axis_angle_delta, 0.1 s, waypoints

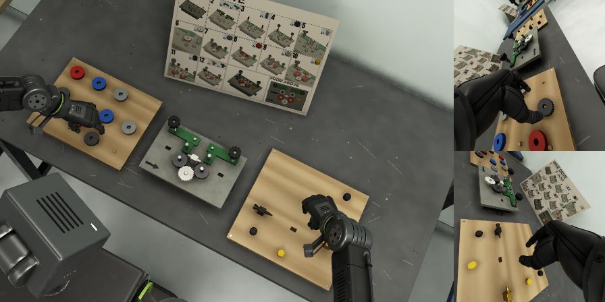R 449 -362 147, -1 0 -100, 71 70 -1, 11, tips 13 23 104, 13 56 106, 5 36 63, -8 34 55, -18 33 50. L 415 229 58, 1 -3 -100, -41 91 -3, 31, tips 12 -9 104, 12 -69 105, 5 -37 62, -8 -33 56, -18 -33 50. Base. Camera 34 -251 1396, 35 10 -93, 46 -89 8

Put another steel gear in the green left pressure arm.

right position: 0.0 0.0 0.0; gripper: 1.1; thumb: 0.0 0.0 0.0; index: 0.0 0.0 0.0; middle: 0.0 0.0 -0.1; ring: 0.0 0.0 0.0; little: 0.0 0.0 0.0
left position: -0.1 0.2 -1.5; rotation: 0.30 0.05 0.95 1.0; gripper: 3.1; thumb: 0.0 0.0 0.0; index: 0.0 0.0 0.0; middle: 0.0 0.0 -0.1; little: 0.0 0.0 -0.1
base: 0.0 0.0 0.0
